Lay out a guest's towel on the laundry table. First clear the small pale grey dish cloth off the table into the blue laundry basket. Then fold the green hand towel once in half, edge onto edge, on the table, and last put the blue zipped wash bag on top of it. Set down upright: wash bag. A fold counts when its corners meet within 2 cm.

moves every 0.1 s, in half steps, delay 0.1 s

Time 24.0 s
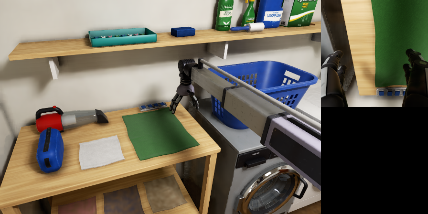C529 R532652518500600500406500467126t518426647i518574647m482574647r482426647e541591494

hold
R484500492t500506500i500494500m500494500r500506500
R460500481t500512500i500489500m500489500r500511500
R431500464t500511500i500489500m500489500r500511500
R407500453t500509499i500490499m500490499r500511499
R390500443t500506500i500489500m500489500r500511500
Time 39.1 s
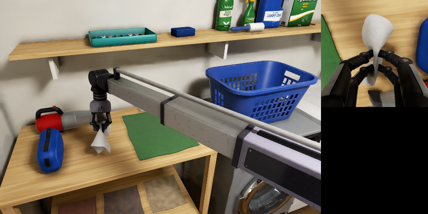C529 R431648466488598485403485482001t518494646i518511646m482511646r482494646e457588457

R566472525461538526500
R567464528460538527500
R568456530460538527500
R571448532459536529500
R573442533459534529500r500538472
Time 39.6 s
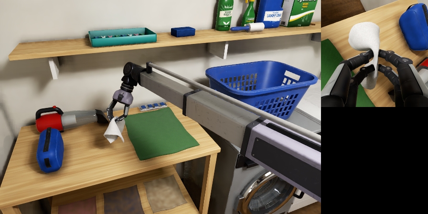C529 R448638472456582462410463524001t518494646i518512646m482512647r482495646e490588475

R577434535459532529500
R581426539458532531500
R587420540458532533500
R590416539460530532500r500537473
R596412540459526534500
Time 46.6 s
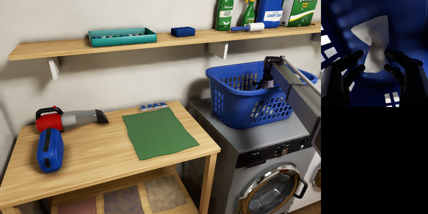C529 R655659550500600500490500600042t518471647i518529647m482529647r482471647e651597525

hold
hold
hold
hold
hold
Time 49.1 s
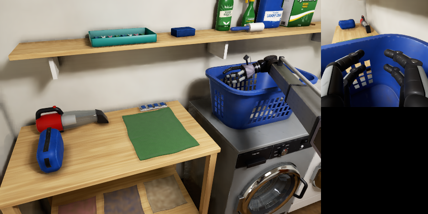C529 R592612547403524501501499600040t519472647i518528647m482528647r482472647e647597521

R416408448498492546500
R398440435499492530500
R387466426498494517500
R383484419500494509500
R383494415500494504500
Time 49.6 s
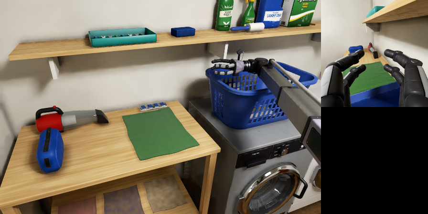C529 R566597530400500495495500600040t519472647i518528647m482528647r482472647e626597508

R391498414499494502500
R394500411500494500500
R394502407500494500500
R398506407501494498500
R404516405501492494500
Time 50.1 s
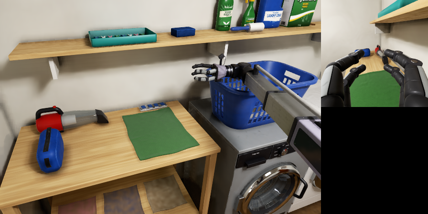C529 R538597506401501489489500599040t519472647i518528647m482528647r482472647e601597488

R408530405502492486500
R422558413502492472500
R434584421505490458500
R456604439507490448500
R472616451510490443500
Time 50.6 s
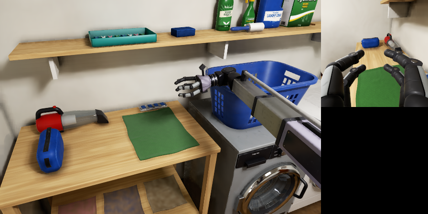C529 R519614485406528482482501598040t519472647i518528647m482528647r482472647e581597471

R490616460512490439500
R504608464513490440500
R517600468514490438500
R526590473516492439500
R535582477516492439500
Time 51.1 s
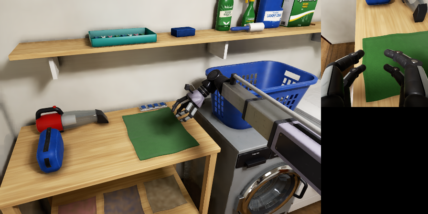C529 R521642476435574482474501597040t519472647i518528647m482528647r482472647e568597463

R543574481518492440500
R550560489519492442500
R555548491519492442500
R554534495519492447500
R547520498518494453500
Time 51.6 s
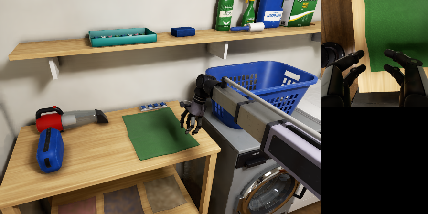C529 R535657473480598493468501595040t519472647i518528647m482528647r482472647e556597454

R537510502513496464500
R526504501509496476500
R513502502504498487500
hold
R500500500501500498500
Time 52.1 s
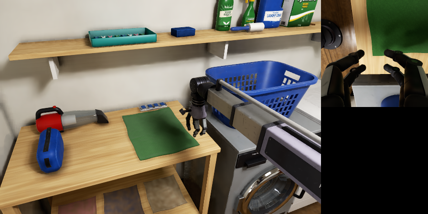C529 R542659473500600500466500594040t519472647i518528647m482528647r482472647e551597451

R500500500
hold
R500508500e500508500
R500524500e500524500
R500542500e500538500
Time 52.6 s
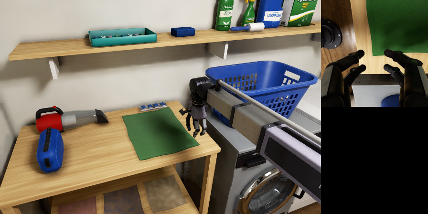C529 R542661473500600500465500594040t519472647i518528647m482528647r482472647e551599450

R500554500e500546500
R500562500e500548500
R500562500e500548500
R500560500e500546500
R500556500e500546500
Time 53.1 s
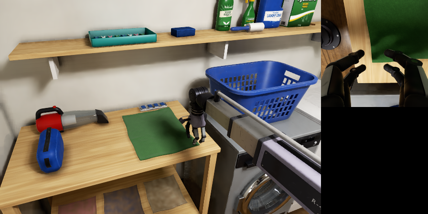C529 R542673473500600500465500594040t519472647i518528647m482528647r482472647e551612450

R500544500e500544500
R500526500e500526500
hold
hold
hold
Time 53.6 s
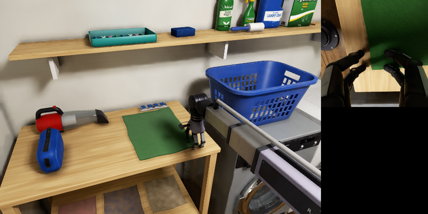C529 R542679474500600501465499594039t519472647i518527646m482528646r482472647e552617450

hold
Rt500505500i500496501m500496501r500506500
hold
Rt500505500i500496500m500495500r500506500
Rt500505500i500495500m500494500r500506500
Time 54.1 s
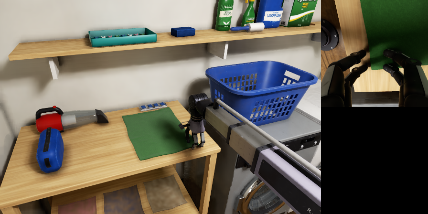C529 R542679474500600501465499594033t519477647i518526647m482526647r482478647e552617450

Rt500505500i500495500r500506500
Rt500505500i500495500m500495500r500506500
Rt500505500i500495500m500495500r500506500
Rt500505500i500495500m500495500r500506500
Rt500505500i500495500m500495500r500506500
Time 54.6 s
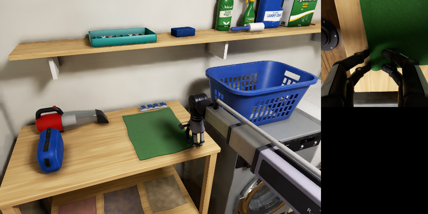C529 R542679474500600501465499594020t519485647i518521646m482521646r482486647e552617450

Rt500505500i500495500m500495500r500506500
Rt500505500r500506499
Rt500505500i500496500m500496500r500506499
Rt500505500i500496501m500496501r500506500
Rt500505500i500496500m500495500r500506500
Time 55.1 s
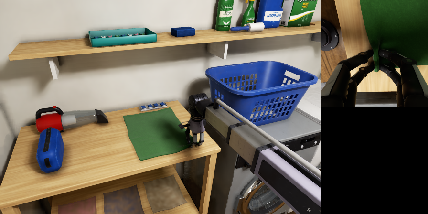C529 R542679474500600501465499594010t519492647i518517647m482518647r482492647e552617450

Rt500506499i500499500m500500499r500507499
Rt500507499i500500499m500500499r500508498
Rt500506498i500492498m500492498r500510496
Rt500515491i500476490m500476491r500524486
Rt500525483i500462480m500462480r500537473
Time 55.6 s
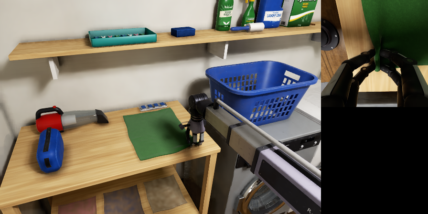C529 R542679473500600501465499594004t519496647i518517646m482518646r482495647e552617450

Rt500527481i500459476m500458475r500540469
Ri500462477m500461476r500536472
Rm500461477
hold
hold
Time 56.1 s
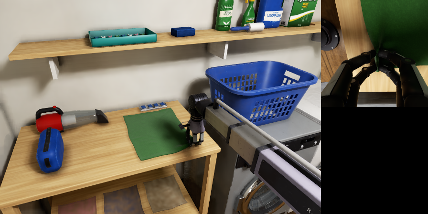C529 R542679473500600500465500594001t518497646i518514645m482515645r482499645e551617450

hold
hold
hold
hold
hold
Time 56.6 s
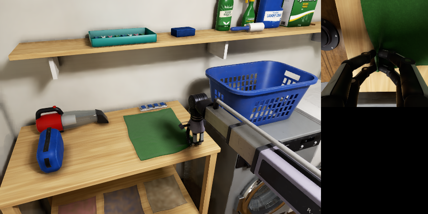C529 R542679473500600500465500594001t518497646i518514645m482515645r482499645e551617450

hold
hold
hold
hold
R500500500505500503500
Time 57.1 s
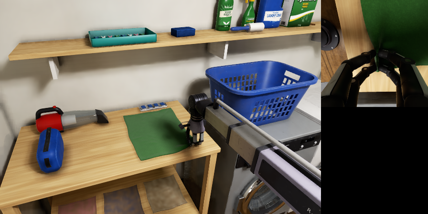C529 R542679473500600500465500594001t518497646i518514645m482515645r482499645e551617450

R501498498514500507500
R501496498524500509500
R500492500528500511500
R499488502534500512500
R497482505536500513500
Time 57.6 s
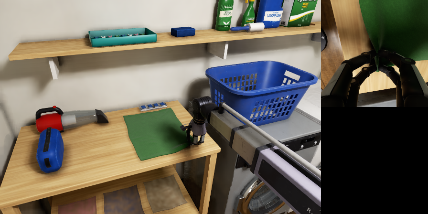C529 R542677474492597521466478591001t518497646i518514645m482516646r482499645e556617438

R496476509538500514500
R495470515535500515500m500461476
R495464520535500515500
R493460528537500516500
R489454537537500516500t500525483
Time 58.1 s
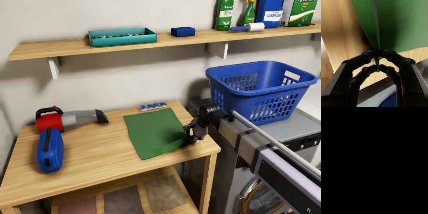C529 R540669479480584550471446579001t518498645i518515645m482516646r482500645e562617426

R485452549537500516500
R479450561536502513500
R476450573534502512500
R473454583528500511500i500461476
R473460587522500510500
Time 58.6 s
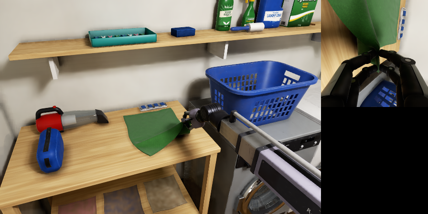C529 R534656497472563572479422560001t518498645i518516646m482516646r482500644e561618429

R472470591514500507500r500534474
R468478593511500505500
R470488594
R470498594
R470506594498502499500
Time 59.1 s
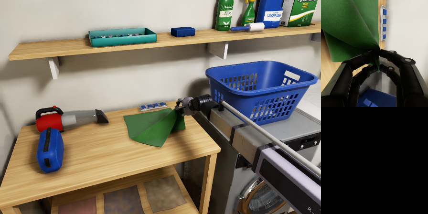C529 R526652521470556577483417553001t518498645i518516646m482516646r482500644e554617451

R471514593493502497500
R472524591485500495500
R472534591479500492500
R473542583474500490500
R475546575469500490500
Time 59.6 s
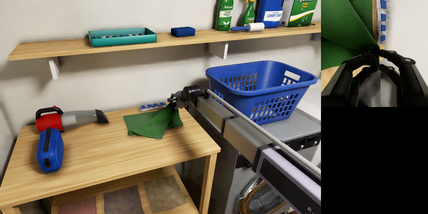C529 R519659544474568568479427565001t518498645i518516646m482516646r482500644e544618479

R479550563466500488500
R482548551464500487500
R486542538467500486500
R492532525472502489500
R495522515478502491500
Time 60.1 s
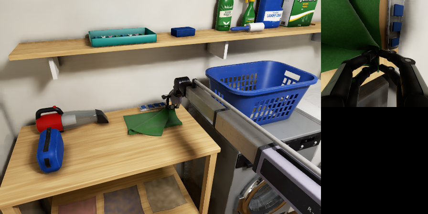C529 R515671556482587546472451582001t518498645i518515645m482516646r482500645e535618504

R497514510483500494500
R498508504
Rr500535473
hold
hold
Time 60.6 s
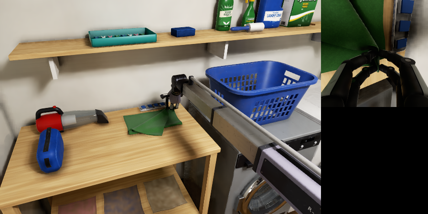C529 R515673557485591539471458586001t518498645i518515645m482516646r482500645e534617509

hold
hold
hold
hold
hold
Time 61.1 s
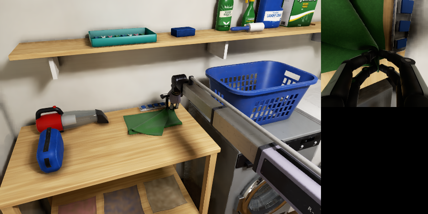C529 R515673557485591539471458586001t518498645i518515645m482516646r482500645e533617509

hold
hold
hold
hold
hold
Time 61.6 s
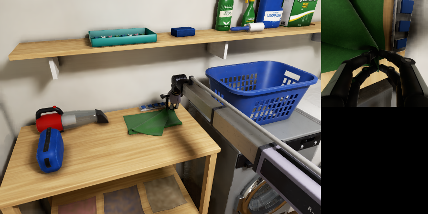C529 R515673557485591539471458586001t518498645i518515645m482516646r482500645e533617509

hold
hold
hold
hold
hold
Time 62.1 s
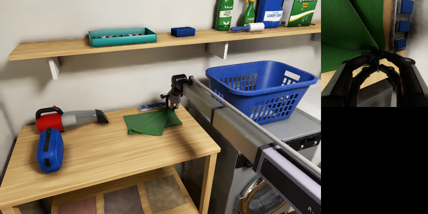C529 R515673557485591539471458586001t518498645i518515645m482516646r482500645e534617509

hold
hold
hold
hold
hold
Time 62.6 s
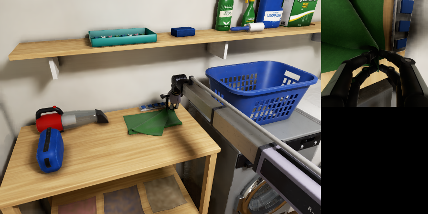C529 R515673557485591539471458586001t518498645i518515645m482516646r482500645e533617509

hold
hold
hold
hold
hold
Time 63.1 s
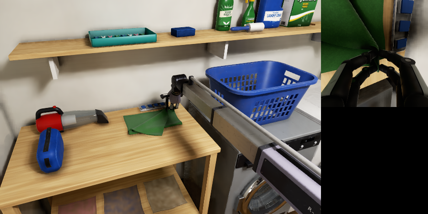C529 R515673557485591539471458586001t518498645i518515645m482516646r482500645e533617509

hold
hold
hold
hold
hold
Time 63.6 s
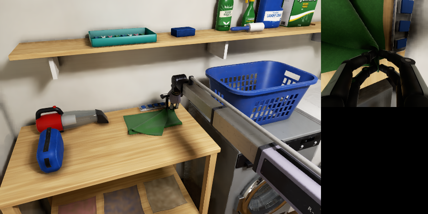C529 R515673557485591539471458586001t518498645i518515645m482516646r482500645e533617509

hold
Rt501524484i500463478m500461477r500534475
Rt501512491i500474487m500473486r500520486
Rt501490499i500497498m500495497r500492499
Rt500476501i500512501m500510500r500474502
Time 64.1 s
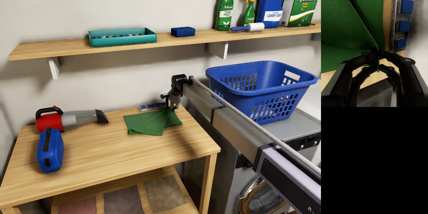C529 R515673557485591539471458586002t518494645i518513645m482516646r482498644e533617509

Rt500475502i500516502m500514501r500472502
Ri500516502m500515501r500476501
Rt500494501i500507501m500507501r500490501
Rt500501500i500502500m500501500r500499500
hold
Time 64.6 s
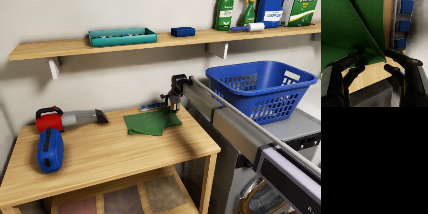C529 R515673557485591539471458586041t518471647i518529647m482529647r482470647e533617509

Ri500499500
hold
hold
R502490492512500503500
R503478479523498507500
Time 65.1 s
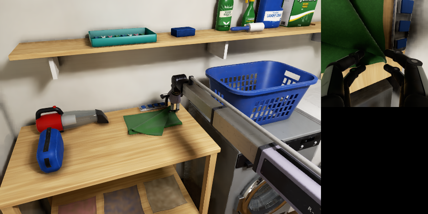C529 R515672557484589542472455585039t518473647i518528647m482528646r482472646e534617508

R501462456534490508500
R495454442540482504500
R483462421537470491500
R472478411527462475500
R465492407520456468500
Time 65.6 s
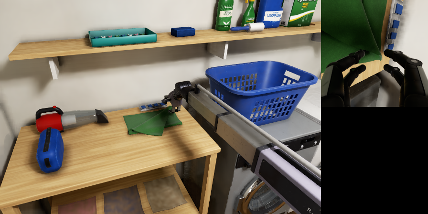C529 R512663541476575562454435561039t518473647i518528647m482528646r482472646e536617480

R461498406517454464500
R463498407516456463500
R460500408514456462500
R461502410513458464500
R464504409511456463500
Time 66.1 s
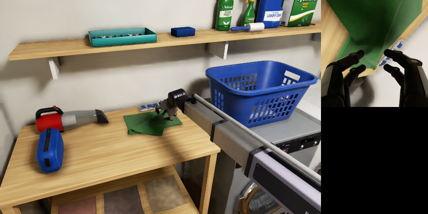C529 R502663517476574563417451526039t518473647i518528647m482528646r482472646e529617457

R466512406503456466500
R472524406493458468500
R486536424478470476500
R496540445468482484500
R503536466469490491500
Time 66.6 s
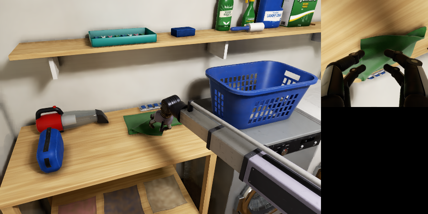C529 R496670496477585547404473502039t518473647i518528647m482528646r482472646e524617445

R506524478475494497500
R504512491485498499500
hold
hold
R500500500
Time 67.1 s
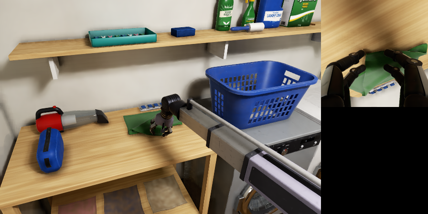C529 R497673493477590536403475502039t518473647i518528647m482528646r482472646e524618449

R500500500498500499500
R500504500494500495500
R500510500488500492500
R499516502481500489500
R499518502477498484500
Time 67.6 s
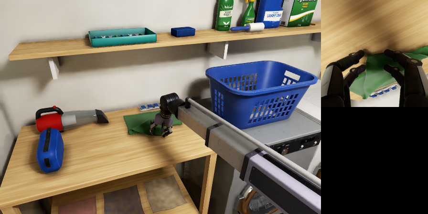C529 R497675492482594529402480504039t518473647i518528647m482528646r482472646e521617453

R498518504473498482500
R499516502471498482500
R499510502473500482500
R499508502476500486500
R499504502481500489500t501498500
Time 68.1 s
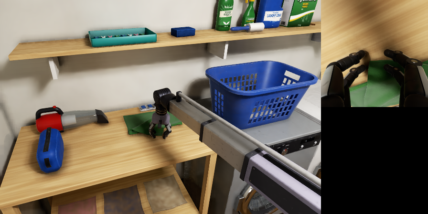C529 R497679492496600506400496505038t518474646i518528647m482528646r482472646e513617467

R500502500488500492500
Rt500498500
R501500498496500498500
Rt499500500m500500501
Rt500501500
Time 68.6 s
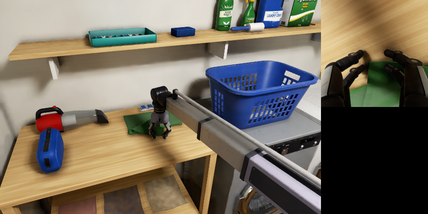C529 R497679492500600500400500506040t518472646i518528647m482528646r482472646e510617471

Rt500502500i500497500m500498501r500502500
Rt500504500i500495500m500496500r500505500
Rt500504500i500495500
Rt500504500i500495500m500496500r500505500
R502500501t500504500i500495500m500496500r500505500
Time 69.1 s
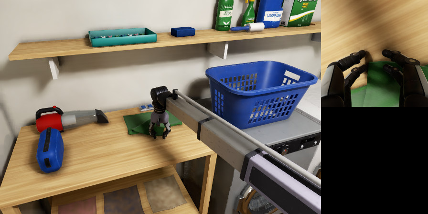C529 R497679492500600500400500505030t518476646i518522647m482526646r482477646e511617471

Rt500504500i500495500m500496501
Rt500504500i500495500r500505500
Rt500504500i500495500m500496501r500504500
Rt500504500i500495500m500496500r500505500
Rt500504500i500495500m500495500r500505500
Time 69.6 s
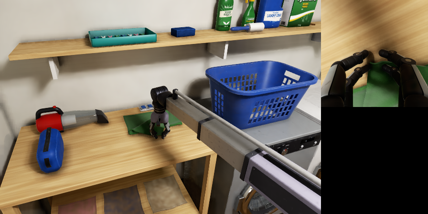C529 R497679492500600500400500505016t518483646i518515647m482523646r482483646e511617471

Rt500504500i500495500r500505500
Rt500504500i500495500m500496500r500505500
Rt500504500i500495500m500496500r500505500
Rt500504500i500495500r500505500
Rt500504500i500495500m500496501r500505500
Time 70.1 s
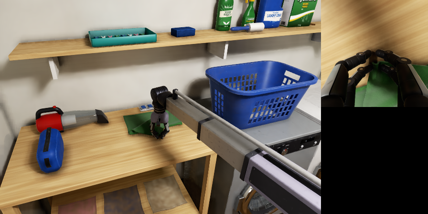C529 R497679492500600500400500505003t518489646i518508647m482519646r482490647e511618471

Rt500504500i500495500r500505500
Rt500504501i500494500m500496501r500505500
Rt500504500i500494499m500496500r500505499
Rt500506500i500495499m500501500r500506500
Rt500507499m500501500
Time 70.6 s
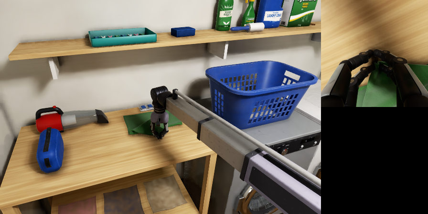C529 R497679492500600500400500505000t518492648i518505648m482517646r482495647e510617471

Ri500496498m500499500r500503499
Rt500511494i500483492m500486496r500513493
Rt500522487i500468481m500471487r500528482
Rt500530480i500456468m500459476r500539470
Rt500530480i500456467m500460476r500539469
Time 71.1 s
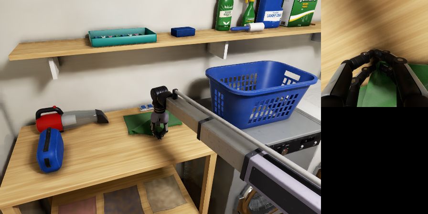C529 R497679492500600500400500505000t518495647i518505648m482515646r482498647e510618471

Ri500457467
Rr500538470
hold
hold
hold
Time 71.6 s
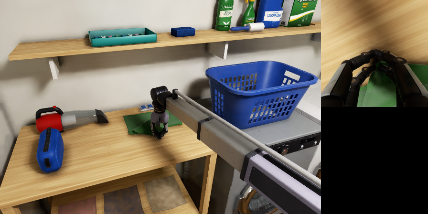C529 R497679492500600500400500505000t518496647i518505648m482515646r482498647e510617471

hold
hold
hold
hold
hold
